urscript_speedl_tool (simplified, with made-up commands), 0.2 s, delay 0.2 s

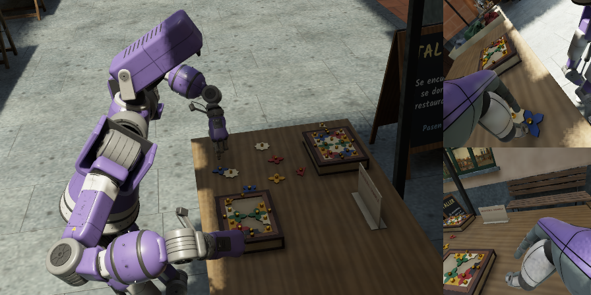R -58 923 1070, -2 71 71, 100 0 2, 15, tips 15 26 124, 15 68 125, 6 44 74, -10 40 66. L -107 1064 1734, 0 100 0, -19 0 98, 12, tips 15 -28 124, 15 -66 126, 6 -44 74, -10 -40 66. Base. Camera 1135, -4 51 86, 100 9 0

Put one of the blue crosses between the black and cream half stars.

right: speedl(in_tool([0.000, 0.000, 0.000, 0.00, 0.00, 0.00]), a=5)
right: rq_move(217)
right: set_thumb([0.000, 0.000, 0.000])
right: set_index([0.000, 0.000, 0.000])
right: set_middle([0.000, 0.000, 0.000])
right: set_ring([0.000, 0.000, 0.000])
left: speedl(in_tool([-0.001, -0.018, 0.033, 0.00, 0.00, 0.00]), a=5)
left: rq_move(222)
left: set_thumb([0.000, 0.000, 0.000])
left: set_index([0.000, 0.000, 0.000])
left: set_middle([0.000, 0.000, 0.000])
left: set_ring([0.000, 0.000, 0.000])
set_base([0.000, 0.000, 0.00])
